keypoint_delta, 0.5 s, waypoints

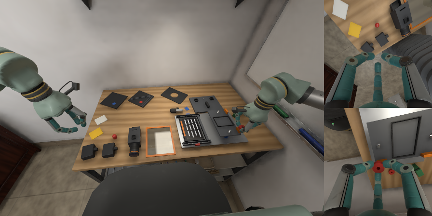R 391 474 329, -1 100 0, 56 0 83, 24, tips 0 -19 146, 18 10 146, -17 10 146. L -321 367 267, 18 98 2, 98 -18 10, 20, tips 0 18 147, 16 -9 147, -15 -9 147. Base. Head -6 46. Camera 1365, 0 72 70, 100 0 0

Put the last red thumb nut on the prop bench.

R586516484498501526503501472t500506498i490494495m509496496 L500500500496501500505499501t500500500i500500500m500501500 B500500500 E500499
